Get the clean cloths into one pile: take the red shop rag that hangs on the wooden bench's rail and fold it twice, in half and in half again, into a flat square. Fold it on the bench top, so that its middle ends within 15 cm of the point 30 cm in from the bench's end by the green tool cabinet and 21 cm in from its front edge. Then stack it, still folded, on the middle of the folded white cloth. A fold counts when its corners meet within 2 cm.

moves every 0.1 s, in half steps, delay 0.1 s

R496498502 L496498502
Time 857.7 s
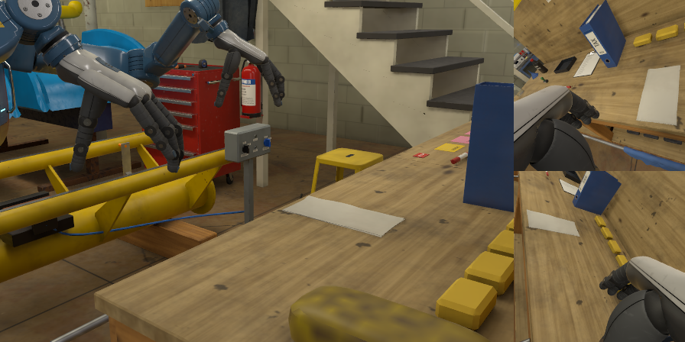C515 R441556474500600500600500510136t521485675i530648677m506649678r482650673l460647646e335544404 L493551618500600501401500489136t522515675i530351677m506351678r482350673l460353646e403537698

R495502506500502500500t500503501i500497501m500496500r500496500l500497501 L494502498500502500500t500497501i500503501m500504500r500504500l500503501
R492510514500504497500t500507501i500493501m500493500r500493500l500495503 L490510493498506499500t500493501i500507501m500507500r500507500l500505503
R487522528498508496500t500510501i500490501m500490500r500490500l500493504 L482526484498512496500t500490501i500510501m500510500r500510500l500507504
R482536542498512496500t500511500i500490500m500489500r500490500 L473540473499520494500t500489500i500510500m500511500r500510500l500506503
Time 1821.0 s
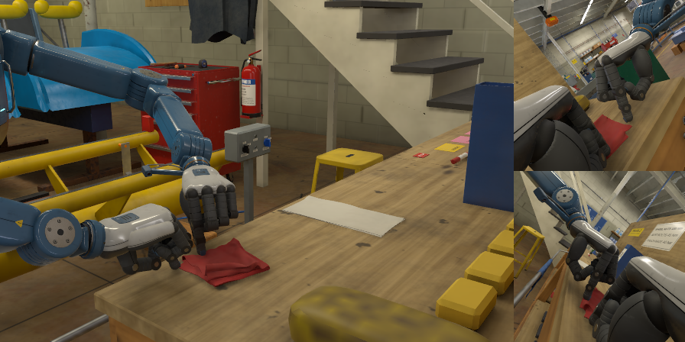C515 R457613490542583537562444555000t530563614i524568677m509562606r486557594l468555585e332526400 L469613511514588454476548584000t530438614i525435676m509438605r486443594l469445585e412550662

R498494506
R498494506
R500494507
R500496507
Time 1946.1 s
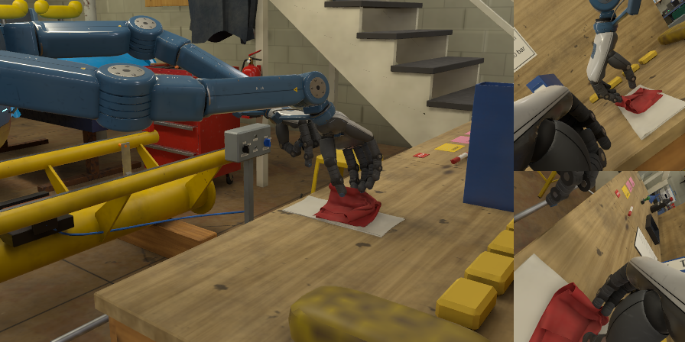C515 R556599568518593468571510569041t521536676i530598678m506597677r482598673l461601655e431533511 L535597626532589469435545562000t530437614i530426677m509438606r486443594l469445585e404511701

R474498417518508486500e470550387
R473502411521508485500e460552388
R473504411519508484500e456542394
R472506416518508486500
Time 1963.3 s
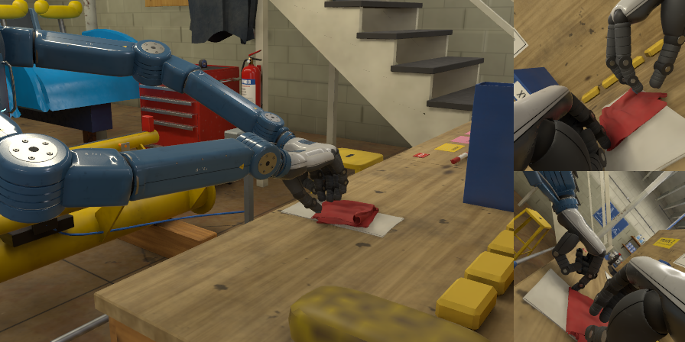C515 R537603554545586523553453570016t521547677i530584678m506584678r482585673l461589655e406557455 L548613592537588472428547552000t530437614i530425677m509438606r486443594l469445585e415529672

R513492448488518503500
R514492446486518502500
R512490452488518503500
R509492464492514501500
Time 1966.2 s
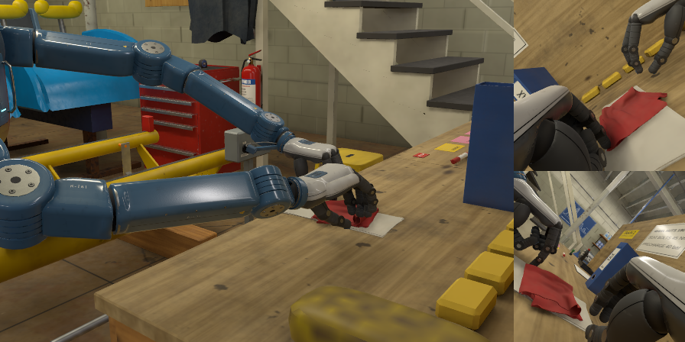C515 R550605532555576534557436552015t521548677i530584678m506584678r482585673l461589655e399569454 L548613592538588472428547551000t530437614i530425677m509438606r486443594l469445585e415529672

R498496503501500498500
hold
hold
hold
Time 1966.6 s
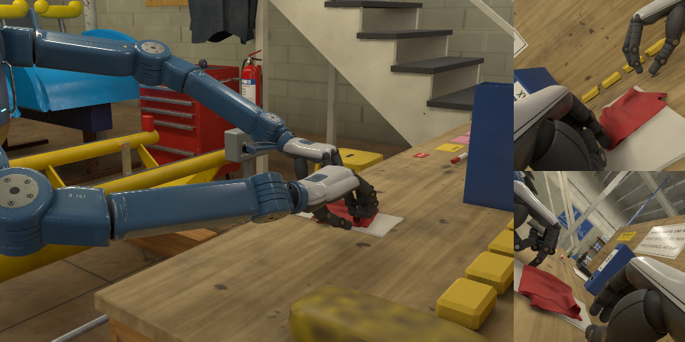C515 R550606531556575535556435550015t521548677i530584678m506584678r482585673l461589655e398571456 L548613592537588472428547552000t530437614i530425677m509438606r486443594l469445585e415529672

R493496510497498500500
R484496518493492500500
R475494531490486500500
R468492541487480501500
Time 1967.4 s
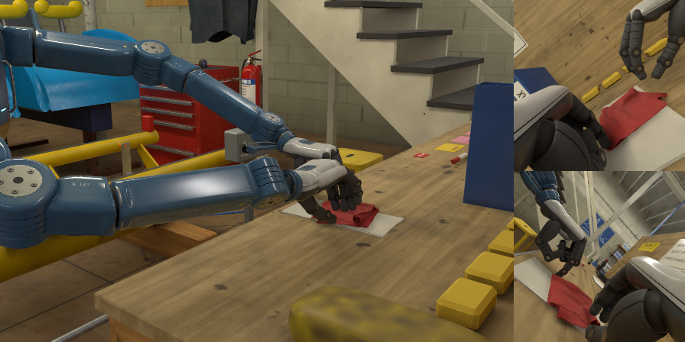C515 R542605542550580534547442566015t521548677i530584678m506584678r482585673l461589655e400567455 L548613592537588472428547552000t530437614i530425677m509438606r486443594l469445585e415529672

R485504541499498502500
R489502536
R491506526
R496506516
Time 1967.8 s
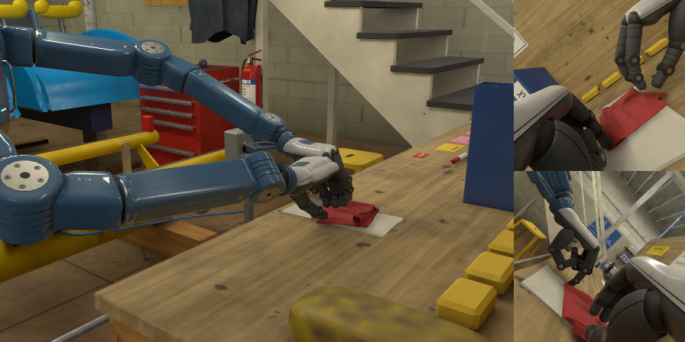C515 R539607551548581534546444569015t521548677i530584678m506584678r482585673l461589655e402566456 L548613592537588472428547551000t530437614i530425677m509438606r486443594l469445585e415529672

R496506509
R498504506
hold
hold
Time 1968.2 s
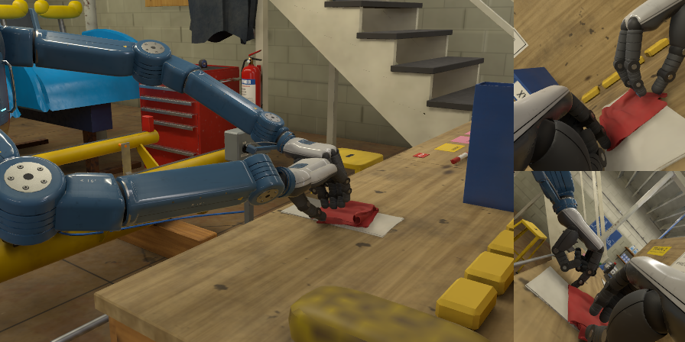C515 R539609553548581534546444568015t521548677i530584678m506584678r482585673l461589655e402567458 L548613592537588472428547551000t530437614i530425677m509438606r486443594l469445585e415529672

hold
R496496502
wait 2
R498498503
R498500506
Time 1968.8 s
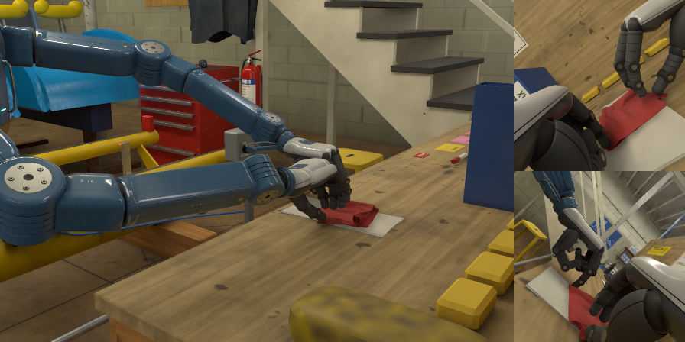C515 R539609553548581534546443568015t521548677i530584678m506584678r482585673l461589655e402568458 L548613592537588472428547551000t530437614i530425677m509438606r486443594l469445585e415529672

R498502506
R498502506
R496502505
R496504505
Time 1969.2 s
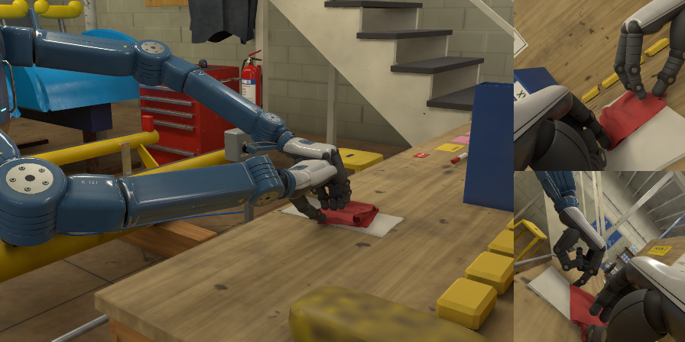C515 R539610554548581534546444568015t521548677i530584678m506584678r482585673l461589655e402568458 L548613592537588472428547551000t530437614i530425677m509438606r486443594l469445585e415529672

R495502504
R494500505
R494500505
R493500507
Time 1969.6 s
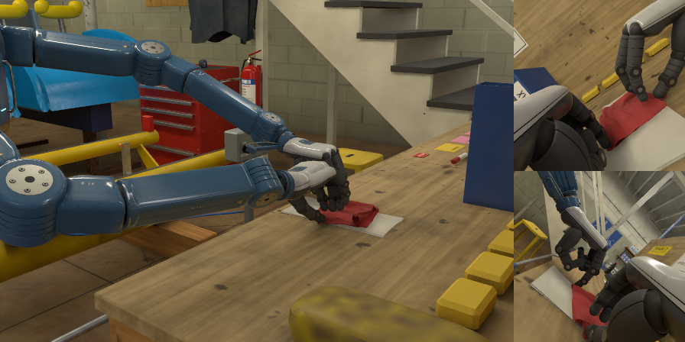C515 R538611555548581534546443568014t521549677i530584678m506584678r482585673l461589655e402569458 L548613592537588472428547551000t530437614i530425677m509438606r486443594l469445585e415529672

R493498507
R494498505
R495498504t501498500
hold
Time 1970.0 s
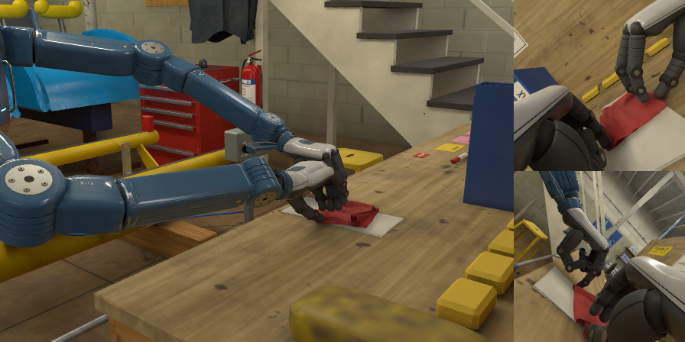C515 R538611555548581534546443568014t521549676i530584678m506584678r482585673l461589655e402568458 L548613592537588472428547551000t530437614i530425677m509438606r486443594l469445585e415529672

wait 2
Rt501498501
R496496502 L497500500
R496492502 L497494500
R497490500t502497501 L496488499
R498488499503502502500 L491482499500502500500
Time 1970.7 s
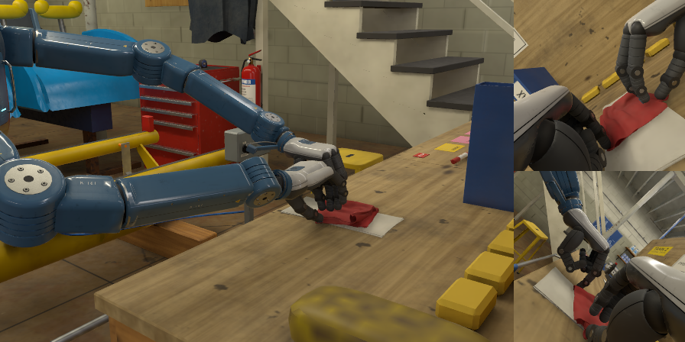C515 R537611556548581534546444569015t521548677i530584678m506584678r482585673l461589655e402568458 L548613592537589472428546552000t530437614i530425677m509438606r486443594l469445585e415529672

R498486496506506505500e508494503 L486480495500506500500
R500486493511512508500t499501500e506490499 L479480492500510500500
R503488490517516510500e504492498 L473480486498514499500
R501490491519516511500t499502499e501494498 L473482483498516499500
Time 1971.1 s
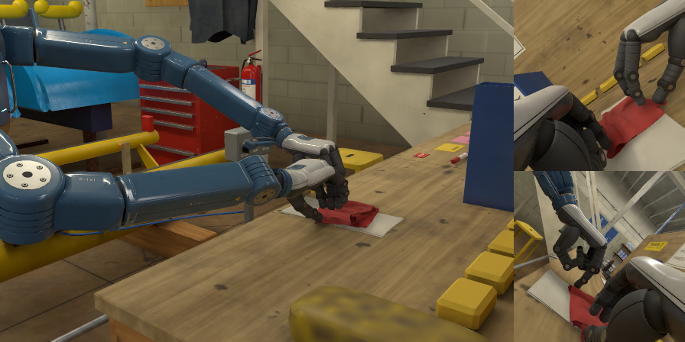C515 R538609554547581536551442563017t523547677i530584678m506584678r482585673l461589655e402566456 L546610590536589471430546555000t530437614i530426677m509438606r486443594l469445585e415526674

R501492491516514512500 L471488479498518499500
R501492496511512508500 L474492474498516499500
R498496499506508505500 L478500469498514499500
R496498505 L480502466498514499500
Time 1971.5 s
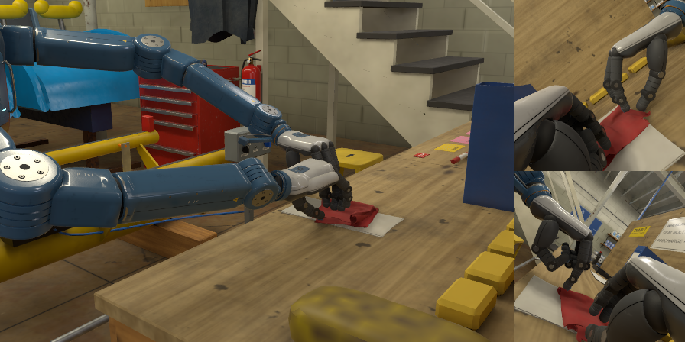C515 R539608552544580541563440550015t522549676i530584678m506584678r482585673l461589655e402562453 L540607585534588466438548562000t530437614i530426677m509438606r486443594l469445585e415525675

L482504467497514500500
R497498508 L483504468497512500500
L484506471498510499500
L486504478498508499500
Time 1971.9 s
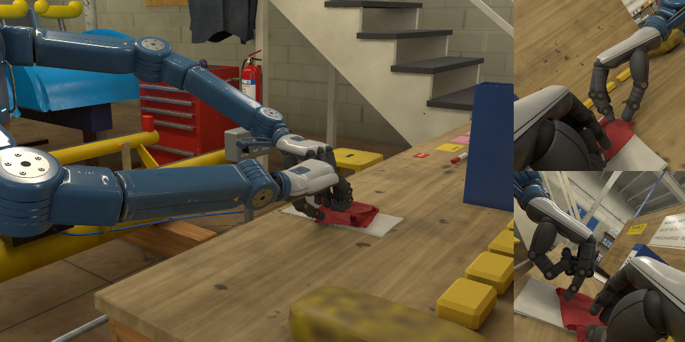C515 R539608552544580542564440548015t522549676i530584678m506584678r482585673l461589655e402562453 L537609577530587462445549568000t530437614i530426677m509438606r486443594l469445585e415527671

R495496504 L489502487498506499500
L494498495
R496496505
hold
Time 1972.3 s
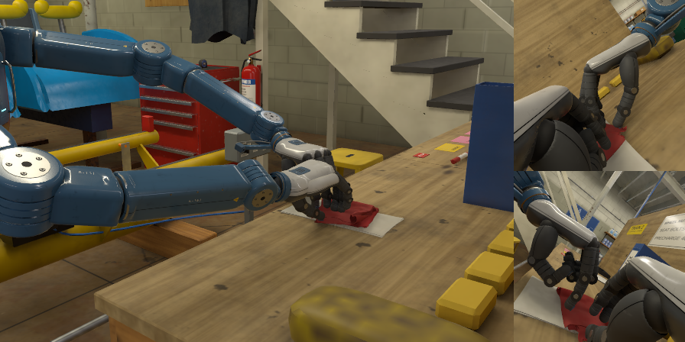C515 R539608553544580542564440548015t522549676i530584678m506584678r482585673l461589655e402562453 L535610573529587460448549570000t530437614i530426677m509438606r486443594l469445585e416529669

hold
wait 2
R493494503
hold
hold
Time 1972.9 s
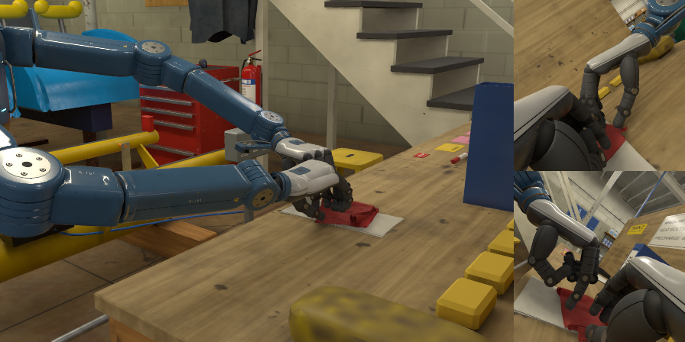C515 R539608553544580542564440548015t522549676i530584678m506584678r482585673l461589655e402562453 L535610573529587460448549570000t530437614i530426677m509438606r486443594l469445585e416529669

R495494504
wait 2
L497498500
L498498499
L498500496
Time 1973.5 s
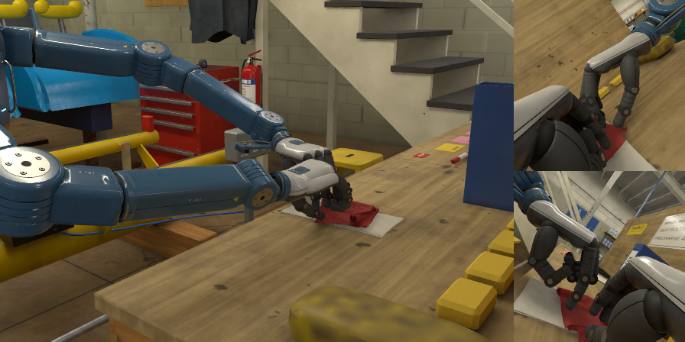C515 R539608553544580542564440548015t522549676i530584678m506584678r482585673l461589655e402562453 L536610573529587460448550570000t530437614i530426677m509438606r486443594l469445585e416529669

L496502495
L496504495
L496504495
L498506496
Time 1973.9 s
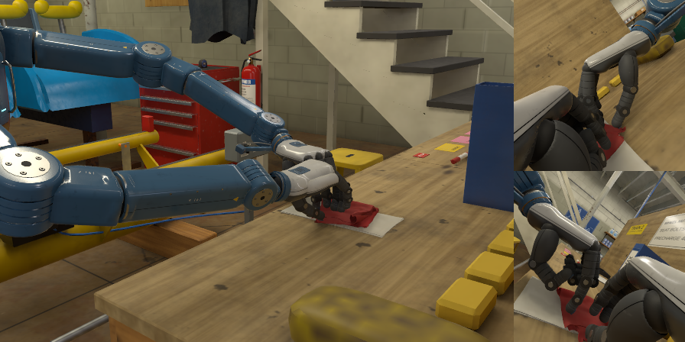C515 R539608553544580542564440548015t522549676i530584678m506584678r482585673l461589655e402562453 L536611571529587460448549570000t530437614i530426677m509438606r486443594l469445585e416530667

L498506496
L498506499
L497506500
L497504500
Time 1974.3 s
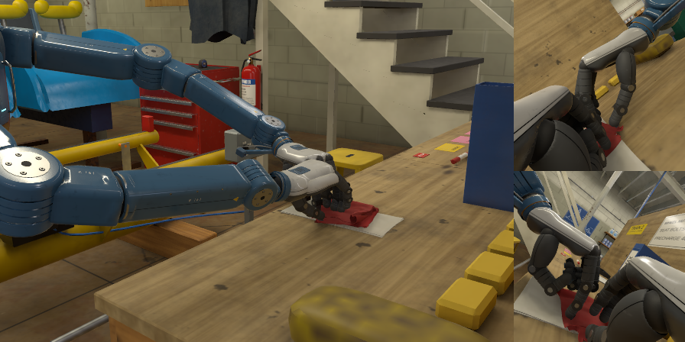C515 R539608553544580542564440548015t522549676i530584678m506584678r482585673l461589655e402562453 L536613570529587460448549570000t530437614i530426677m509438606r486443594l469445585e416532666

L498502499
L500502497
L499502494
L501502496
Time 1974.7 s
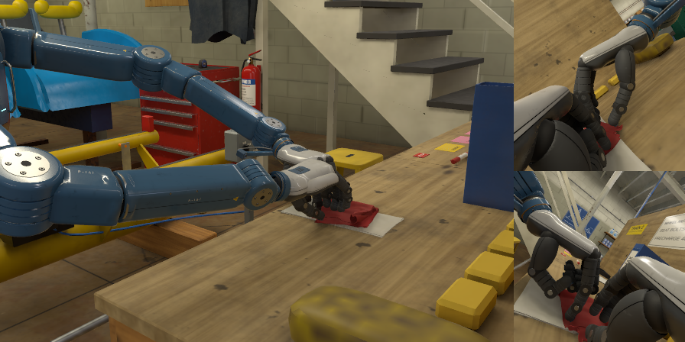C515 R539608553544580542564440548015t522549676i530584678m506584678r482585673l461589655e402562453 L537613570529587460448550570000t530437614i530427676m509438606r486443594l469445585e416533665

L500502497
hold
hold
R498496503
R500498503
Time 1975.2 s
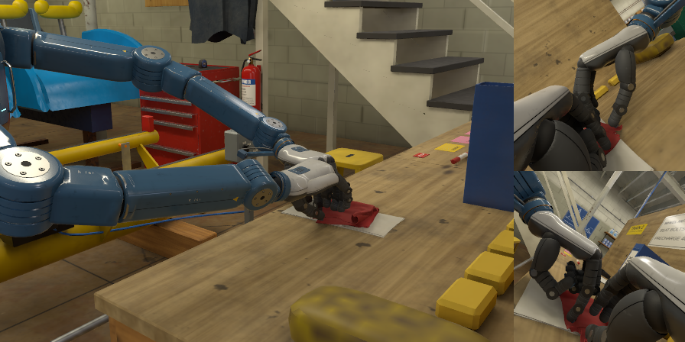C515 R539608553544580542564440548015t522549676i530584678m506584678r482585673l461589655e402562453 L537613569529587460448550570000t530437614i530427676m509438606r486443594l469445585e416533663

R500500503 L497502500
R500502503
R502504501
R499504502
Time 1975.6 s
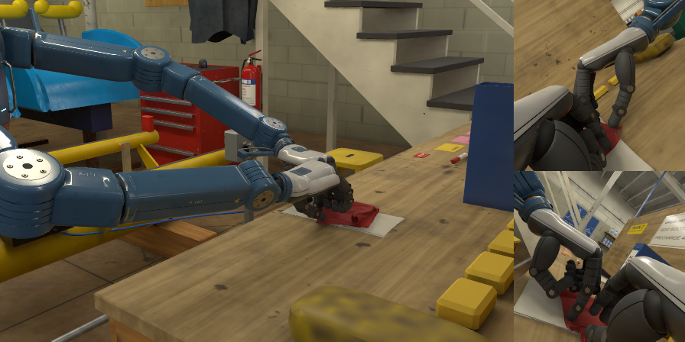C515 R540609553544580542564440548015t522549676i530584678m506584678r482585673l461589655e402563454 L537613569529587460448550570000t530437614i530427676m509438606r486443594l469445585e416533663

R495504504
R494500505
R493498507
R490496507
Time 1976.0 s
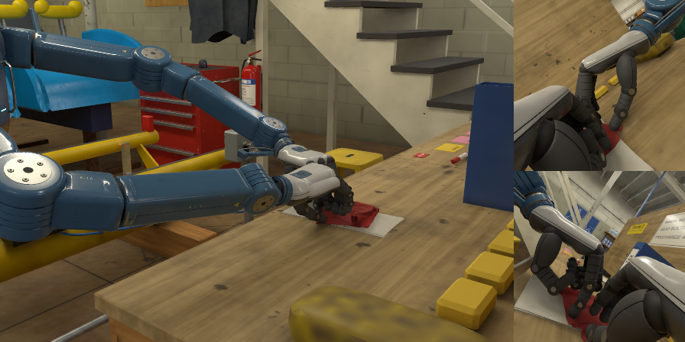C515 R540611553544580542564440548014t521549676i530584678m506584678r482585673l461589655e402565455 L537613569529587460448550570000t530437614i530427676m509438606r486443594l469445585e416533663

R489496509t500498501
R490496507
R493496507
R494498505
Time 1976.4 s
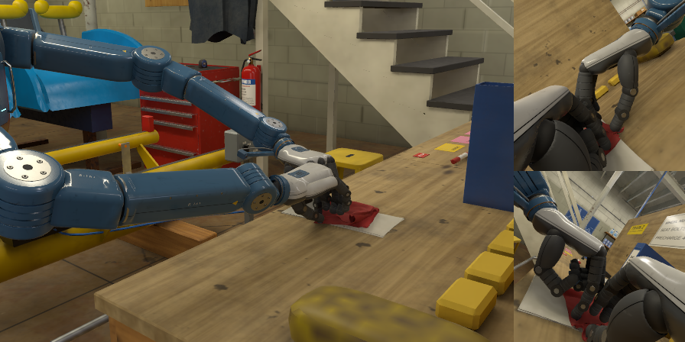C515 R538610554544580542563440548014t521549677i530584678m506584678r482585673l461589655e402563454 L537613569529587460448550570000t530437614i530427676m509438606r486443594l469445585e416533663

R494498505
hold
Rt500497501
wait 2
R495496504
R495494504t501497500
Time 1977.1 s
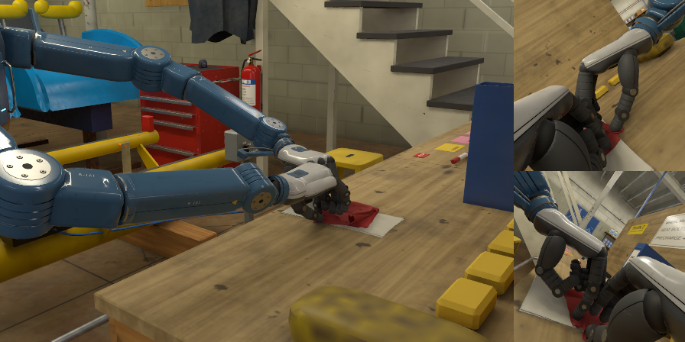C515 R538611554544580542563440548014t521549677i530584678m506584678r482585673l461589655e402563454 L537613569529587460448550570000t530437614i530427676m509438606r486443594l469445585e416533663

R495492504502502501500
R493488503502504501500t501497500
R493488503502506501500
R493490503502508501500t500500501e497514508
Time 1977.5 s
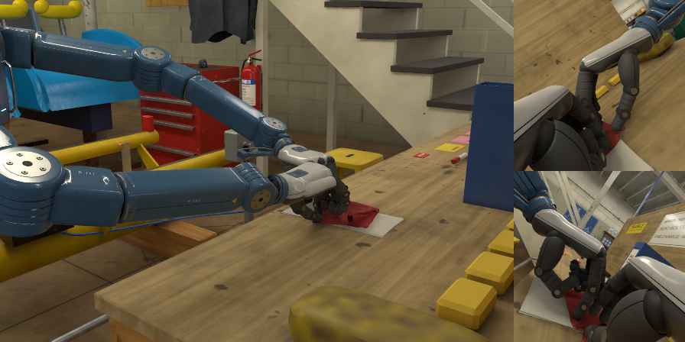C515 R538610554544580542565440547016t522547677i530584678m506584678r482585673l461589655e402561453 L537613569529587460448550570000t530437614i530427676m509438606r486443594l469445585e416533663

R491496506503508500500t500502500e489536515
R494494505503508500500e487544518
R494496505504512501500e480562528
R494494501507518500500e468584541
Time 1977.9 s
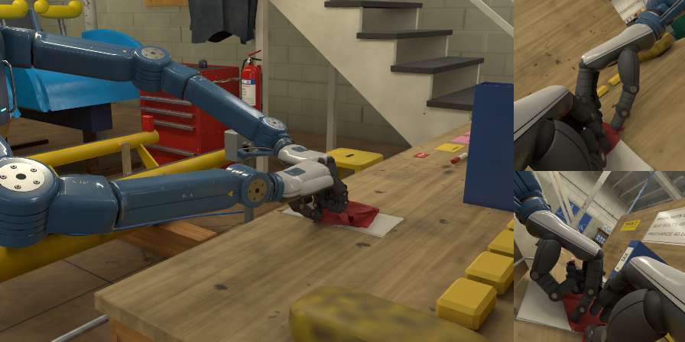C515 R537609554546579541568439542016t522547677i530584678m506584678r482585673l461589655e399568454 L537613569529587460448550570000t530437614i530427676m509438606r486443594l469445585e416533663

R494498498509522501500
R495498496509524501500
R495498496507524500500
R497498498506520499500 L496504502
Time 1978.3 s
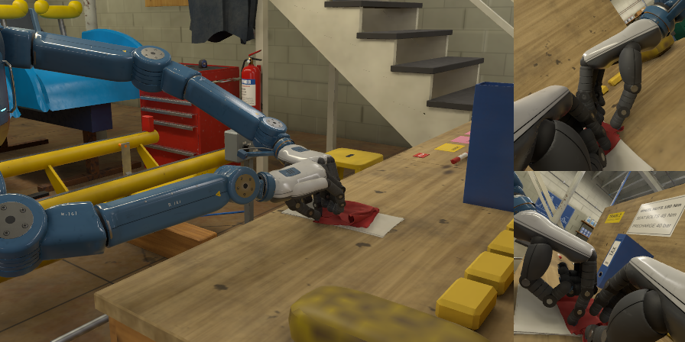C515 R537609553550578539574439527015t522548677i530584678m506584678r482585673l461589655e390587463 L537613569529587460448550570000t530437614i530427676m509438606r486443594l469445585e416533663

R497500500503512500500
hold
R498496503498502499500
R498496503 L497502500
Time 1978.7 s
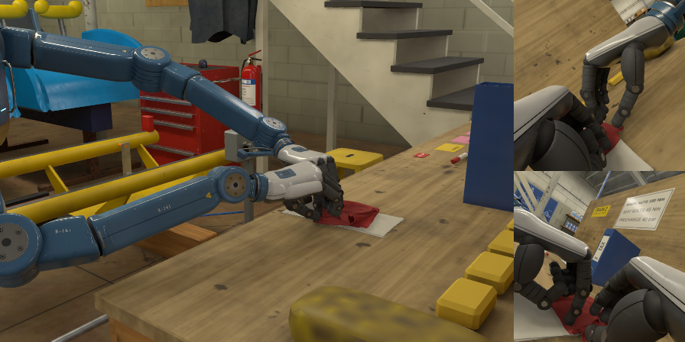C515 R537609552553577536577438518015t522548677i530584678m506584678r482585673l461589655e386596470 L537613569529587460448550570000t530437614i530427676m509438606r486443594l469445585e416533663

hold
hold
hold
R499498502
R500498503
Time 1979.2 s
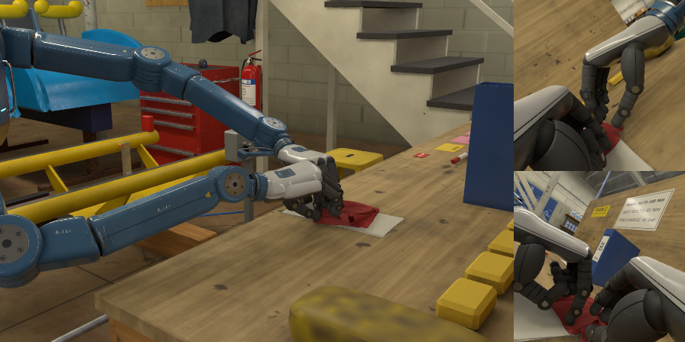C515 R537609552554577535577438518015t522548677i530584678m506584678r482585673l461589655e385596471 L537613569529587460448550570000t530437614i530427676m509438606r486443594l469445585e416533663

hold
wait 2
R497500500
hold
R497502500
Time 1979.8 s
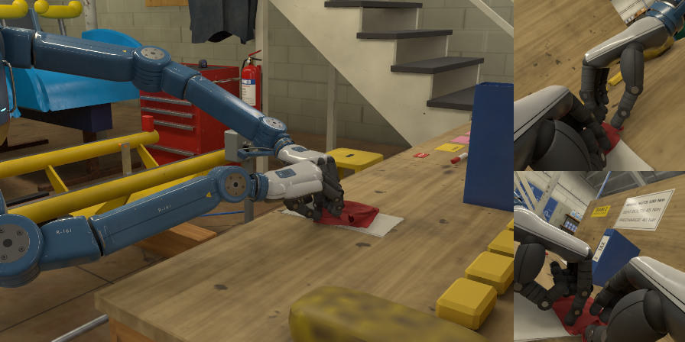C515 R537609553554577535577438518015t522548677i530584678m506584678r482585673l461589655e386596471 L537613569529587460448550570000t530437614i530427676m509438606r486443594l469445585e416533663

R497502500
R497504500
R498504503
R496504505
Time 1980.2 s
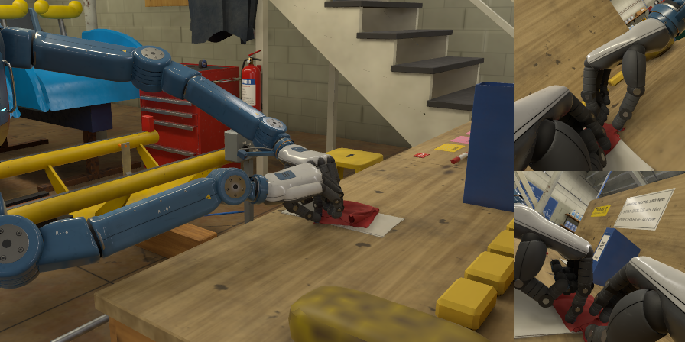C515 R537610552554577535577438518015t522548677i530584678m506584678r482585673l461589655e385597471 L537613569529587460448550570000t530437614i530427676m509438606r486443594l469445585e416533663

R496502505
R498500506
R499498509
R497498510t499498500
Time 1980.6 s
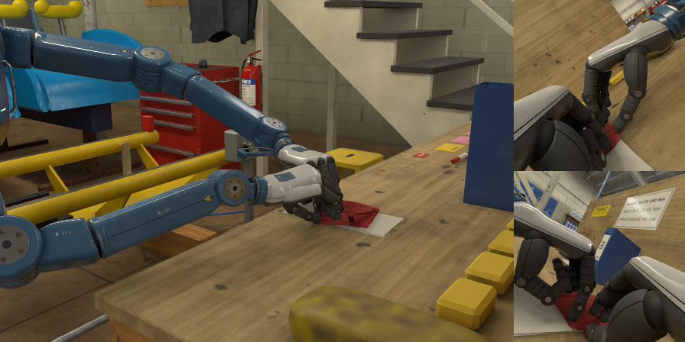C515 R537611553554577536576438518014t522550676i530584678m506584678r482585673l461589655e385597472 L537613569529587460448550570000t530437614i530427676m509438606r486443594l469445585e416533663

R497496510
R499496509
R499496509
hold
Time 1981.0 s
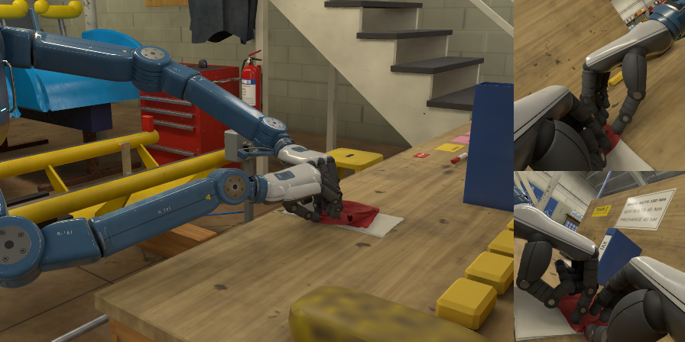C515 R537611555554577535577438518015t521549676i530584678m506584678r482585673l461589655e385598473 L537613569529587460448550570000t530437614i530427676m509438606r486443594l469445585e416533663

R498496506
Rt501499501
hold
Rt501499501
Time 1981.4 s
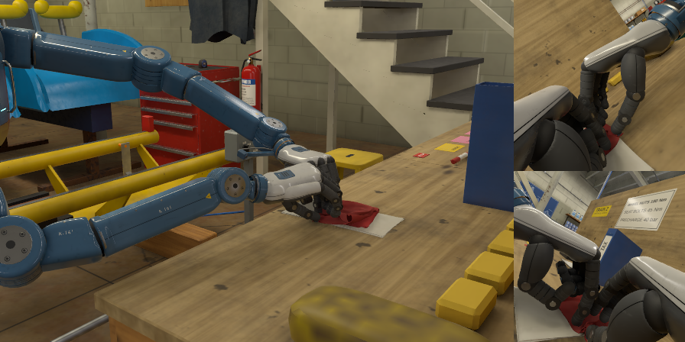C515 R537611555554577535577438518015t521548677i530584678m506584678r482585673l461589655e385598474 L537613569529587460448550570000t530437614i530427676m509438606r486443594l469445585e416533663

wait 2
R498498503501504498500t501499500 L496504502500502500500
R496498502505508496500 L496504502498504499500
R494500501506514495500 L496502502495504496500
R496500499507520493500 L496502502494506495500
